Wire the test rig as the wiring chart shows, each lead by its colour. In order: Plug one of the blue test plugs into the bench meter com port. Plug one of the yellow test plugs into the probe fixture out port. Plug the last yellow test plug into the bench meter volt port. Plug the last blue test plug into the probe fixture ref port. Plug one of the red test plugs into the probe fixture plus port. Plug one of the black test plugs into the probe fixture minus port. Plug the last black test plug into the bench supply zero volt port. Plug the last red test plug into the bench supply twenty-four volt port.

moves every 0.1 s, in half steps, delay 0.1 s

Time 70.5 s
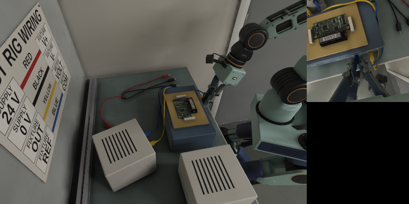C545 R548633383463593494485500599011e654532385

hold
hold
R500500500
hold
hold
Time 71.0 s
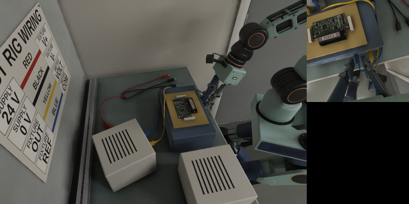C545 R548633383464593495485500599026e654532385

R503494500
R507482500
R506466512500498500500
R501452533501494496500
R497458535501494496500
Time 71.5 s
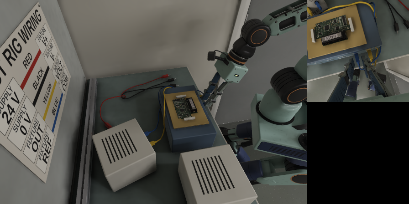C545 R549628385464593494484500599026e657533385

R497480518e497498518
Re498500526
R498500503501500498496e498502523
R485482534502496497500e480496518
R467462570502492494500
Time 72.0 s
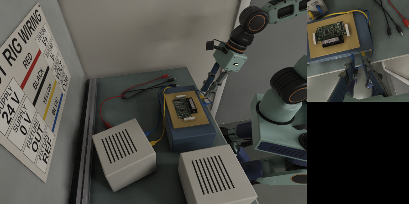C545 R549623390466594494482500598022e655533390

R451466593500490493500
R439484594502490494500
R432504594502490494500
R431520593503490492500
R435534594505490494500
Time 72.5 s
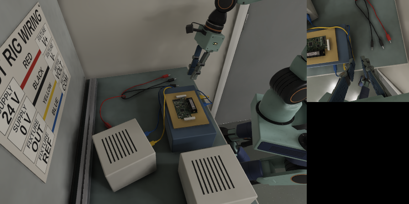C545 R533618415474596491472501596022e626528390

R446544589505490496500
R458544576505490496500
R471542558504492495500
R481536536504494498500
R489528519
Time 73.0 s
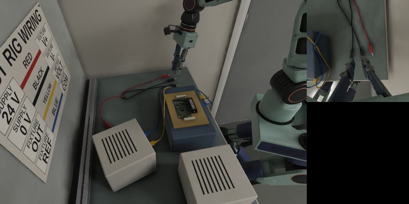C545 R522628434481598491464501593022e601531389

R495516506502500501500
R499508502500500500500
hold
hold
R498510499500498500500
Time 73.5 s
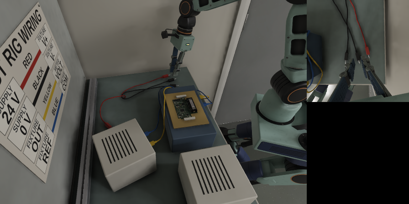C545 R520632436481598492462500593022e597532390

R496522499
R493534500500498500500e479508495
R494538498e476508495
R495532496
R497520498
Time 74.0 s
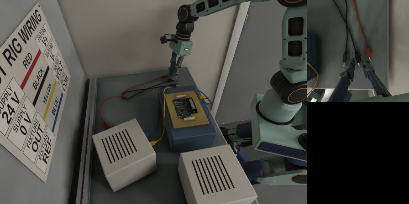C545 R519640436481598491461500592022e591534389

R498512499
R499506502502500501478
hold
R501500498500500500500
hold
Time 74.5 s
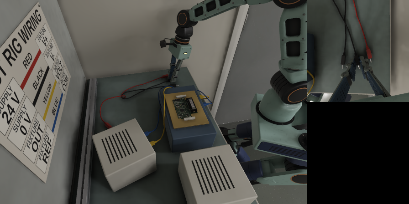C545 R518642436481598492461500592011e591534389

R500500500
hold
R498498499
R498488499500502500500
R495474496500506500500
R483462490500518500500
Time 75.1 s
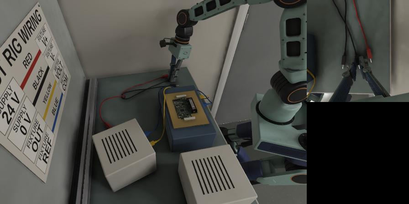C545 R518640436481598492462500592011e592534389

R466454478500530500500
R450448464500538500500
R437442454500542500500
R430446450500544500500
R428454446498544499500
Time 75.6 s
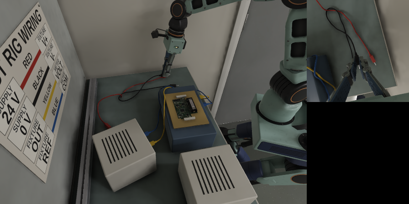C545 R506626427479598499493500600011e592534383

R429466441498546499500e462518458
R432478436499548502500e460522454
R438492428500550503500
R445504423500550500500
R458518418500550500500
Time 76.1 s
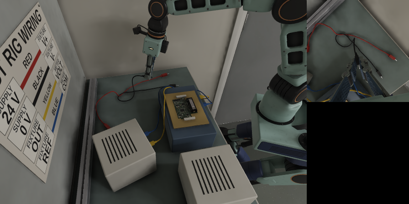C545 R489620412480598507533500594011e583539373

R469528413499550502500
R483536411499548502500
R491542410500546500500
R500546411500544500500e492532435
R505546415500542500500
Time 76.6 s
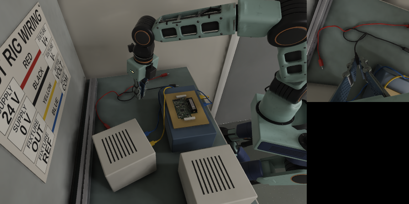C545 R482628388486598515572500570011e576547358

R509542430500536500500
R507538446500530500500
R506532465499522502500
R504528478497514500500
R503520490
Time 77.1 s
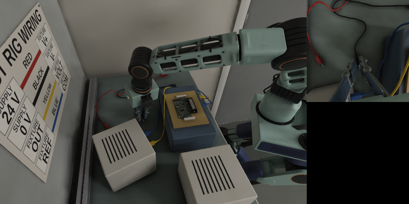C545 R483639370491598519590500544011e575554345

R501514498
R502506501500500500500
R500502500
hold
hold
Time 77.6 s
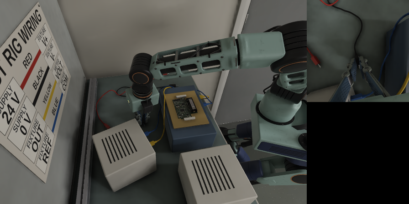C545 R484642369491598519591500541011e575555344

hold
R500500500500500500515
hold
hold
hold
hold
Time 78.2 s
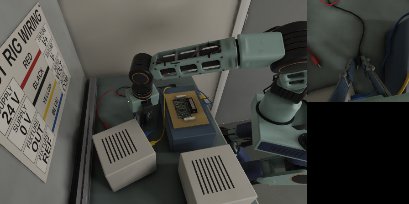C545 R484642369491598519591500541026e575555344

hold
R500494500
R501484498
R505466494
R505446489
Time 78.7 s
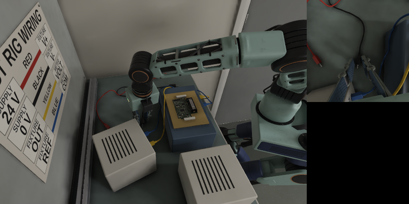C545 R484639369491598519591500541026e575554344

R495440486500496500503
R475454487501486498503
R448474487501478498500
R422492485500472500500
R406502487500470500500
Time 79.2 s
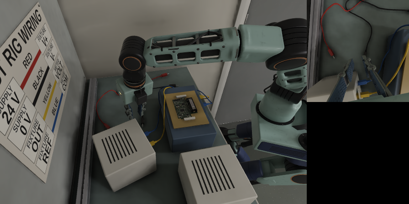C545 R476628365489598518585500552029e573555347

R403506487499470502500
R415510488499472502500
R434512492499478502500
R456516496499484502500
R476516500499490502500
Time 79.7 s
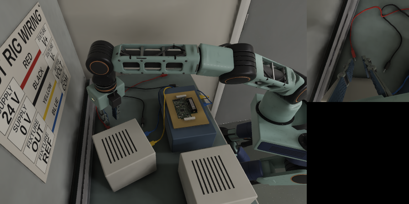C545 R455630362486598515570499571029e553572356

R487514501499494502500
R494508501
R497504500
hold
R500500500
hold
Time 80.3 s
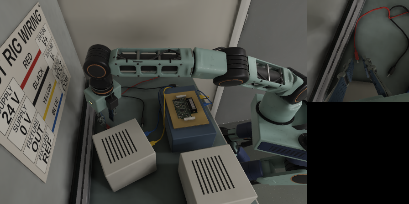C545 R452632362485598514568500574029e550576358

hold
R496508502500504500500
R492518501500508500500
R490532503500508500500
R489536505
R492532504
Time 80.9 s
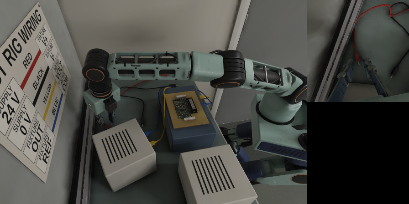C545 R451636363485598515571500571029e548579358

R495524504
R499512502
R500506500500500500471
hold
hold
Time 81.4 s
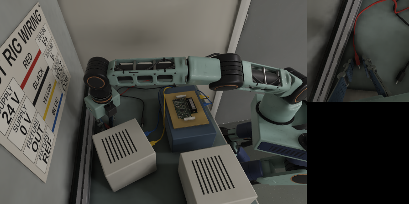C545 R450642363485598515571500570026e547581358

hold
hold
hold
R499498502
R500486503
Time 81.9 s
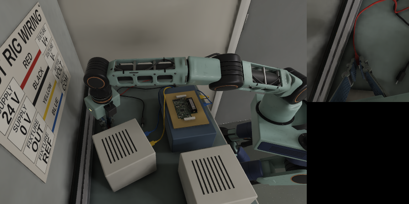C545 R450642363485598515571500570011e547581358

R503472507500498500500
R508456526500490500500
R517446549500484500500e524452508
R527438569500480500500
R536434583500478500500
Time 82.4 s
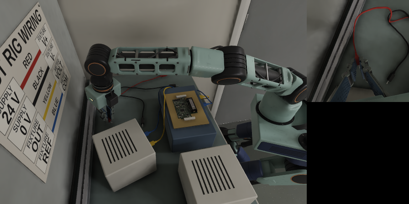C545 R452631371484598513565500576011e552571360

R544440593500476500500
R550450595500474500500
R558466591501474498500
R566478590501472498500
R574492585503472500500e558442525
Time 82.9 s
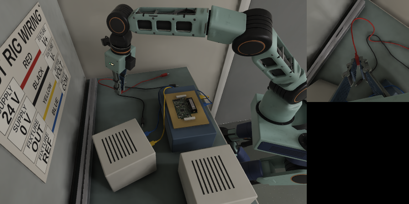C545 R466618396481598509544501590011e566551370

R583502580501472498500e564446524
R592508567501470498500e569448527
R598512556501470498500
R604516540501470498500
R608520528501470498500
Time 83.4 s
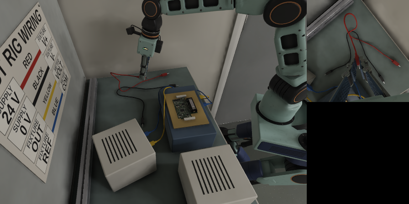C545 R488619414479598504520500598011e582539376

R610526515501472498500
R611534506500472497500
R608544501500474497500
R603552500500478497500
R586550500501482498500
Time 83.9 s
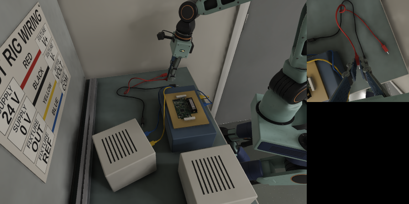C545 R518628418478598498493500600011e608529385

R566546501501486498500
R543540502500490497500
R526532502
R512522501501498498500
R504514501
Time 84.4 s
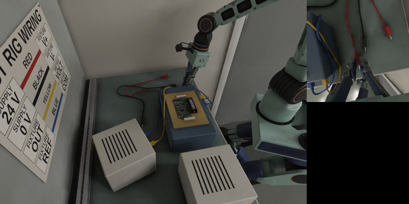C545 R534641418480598496481500598011e617528388

R500508500
hold
hold
R500500500500500500515
hold
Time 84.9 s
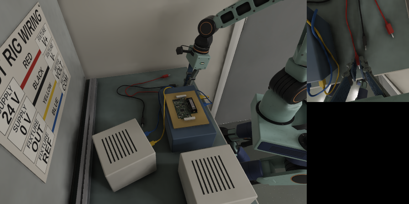C545 R534642418480598496480500598011e616528388

hold
hold
R500498500
R503488500
R506472499
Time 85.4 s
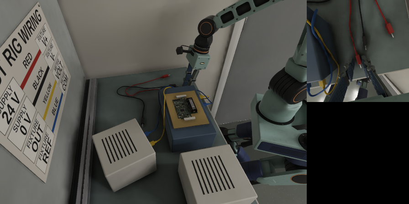C545 R535642418480598496480500598026e617528388

R510452503
R512440504499504502496
R508450503499526502500
R502472501500550500500
R495486504500566500500
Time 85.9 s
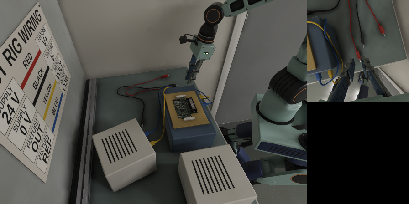C545 R537629419478598499494500600022e629528391

R494490505499574502500
R492494504500576503500
R489496502502578501500
R488498503502578501500
R488500503502578501500
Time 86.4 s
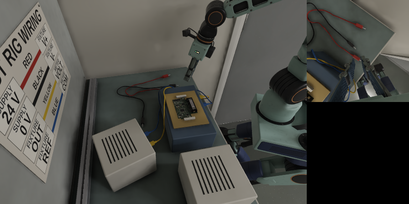C545 R534627420482597514560500580022e626528389

R490502500502578501500
R488502499503580502500
R490502500503580502500
R491502499502578501500
R491502496503576500500e442508481
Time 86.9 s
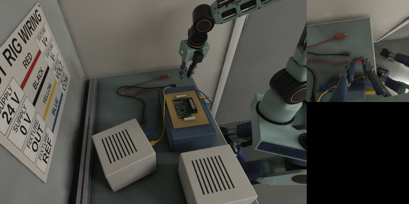C545 R532627420495597526598500517022e614528386

R492504494503578500500e439510476
R490504493503578500500
R492504497503578500500
R492504494501576498500
R493504493501578498500
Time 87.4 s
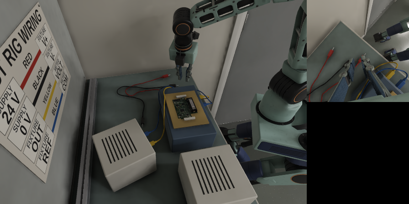C545 R529628418515596524584500446022e597532380

R495508494502576497500
R496510495502574497500
R498510496501562498500
R500510497500550500500
R501510498500534500500
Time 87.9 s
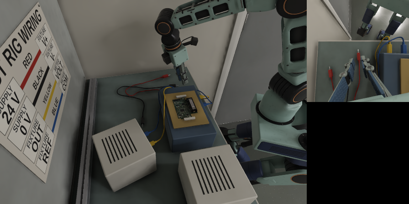C545 R528630417529595510533500406022e585537378

R503510500501520498500
R502508501500508500500
R502506501500502500500
hold
R500500500500500500500
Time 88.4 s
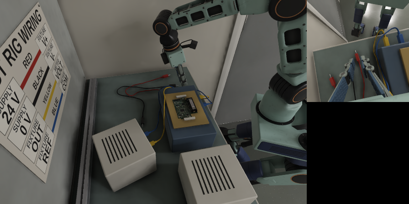C545 R529632417530595506520500402022e583538378

hold
R500500500
hold
R499506502500494500500
R498516503500490500500
R502530504500492500500
R508538506500494500500
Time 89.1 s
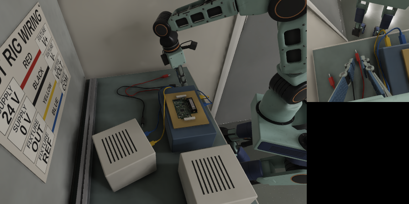C545 R528634417530595507523500403022e583538378

R508534506
R505522504
R504512501
R503506500502500501478
hold
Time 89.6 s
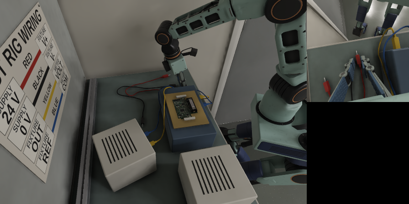C545 R530642418530595508526500403022e581539378

hold
hold
hold
hold
R500498500500498500500
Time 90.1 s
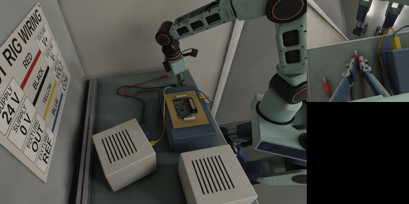C545 R530642418530595508526500403011e581539378

R500488500500496500500
R503478500500492500500
R510468497500476500500
R516460494500460500500
R524450490500446500500
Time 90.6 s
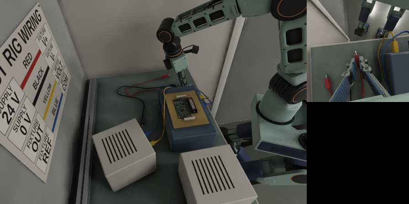C545 R531638418529595511535500406011e585537378

R531446488498438499500
R536446481498436499500
R536448477501436498500
R538456471501434498500
R536466467500434497500
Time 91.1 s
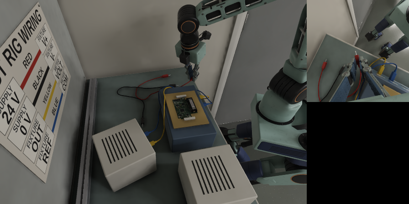C545 R539623414517595525580501440011e609529383

R532476462500432497500
R529486457498432499500
R528494451498430499500
R526500450498432499500
R524506446498432499500e555512547
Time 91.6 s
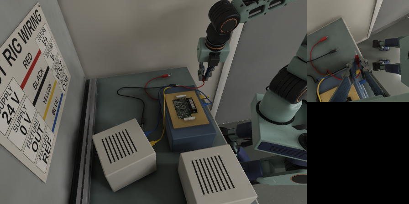C545 R548617403499595531600500502011e632528393

R523512445498432499500e547516548
R518516444498432499500e539516545
R519518442498434499500e530516544
R519520442498434499500
R518524441498434499500
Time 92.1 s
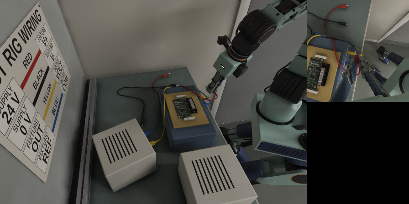C545 R554621386479595523574500567011e646533407

R517526438498434499500
R518528441498436499500e500512542
R517530443498436499500e491512543
R514530446498438499500e486510537
R508524454498446499500e485506528
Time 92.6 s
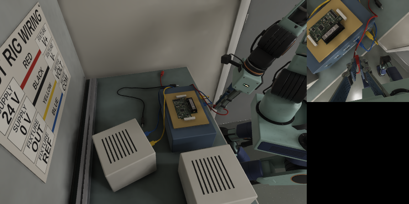C545 R559629369470595507520499598011e645536417

R505518466498454499500
R499512474498466499500
R493508483497478500500
R490504490497488500500
R491502496
